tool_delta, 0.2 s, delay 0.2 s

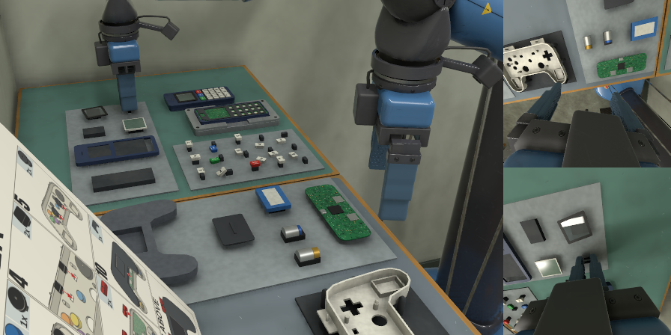R -224 427 946, 0 100 0, -31 0 95, 14. L 158 338 532, 0 100 0, 8 0 100, 94. Camera 448, 1 51 86, 100 -1 0

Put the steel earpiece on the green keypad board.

R497498489500500500498
